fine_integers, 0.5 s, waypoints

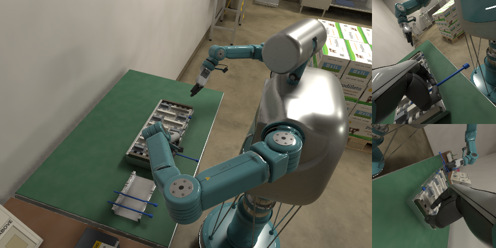R 441 -268 124, 42 0 -91, 0 100 0, 11, tips 16 29 124, 15 65 126, 6 44 74. L 403 124 95, -14 0 -99, -3 100 1, 0, tips 18 -37 106, 19 -52 108, 7 -45 64. Base. Camera 208 812 911, 17 -72 -67, -95 -30 8
44146,-26841,12419,-32,27059,34,1073,1554,2872,12423,1539,6504,12563,637,4388,7371,40278,12362,9462,392,-29989,-74,0,1790,-3691,10597,1901,-5204,10811,653,-4459,6377,0,0,0

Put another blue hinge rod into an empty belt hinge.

44085,-26796,12396,-33,27059,39,1154,1483,2847,12424,1477,6509,12491,626,4414,7313,34486,2770,7621,86,-30049,22,51,1873,-4290,10272,2032,-4528,10389,652,-4461,6367,40,-60,3
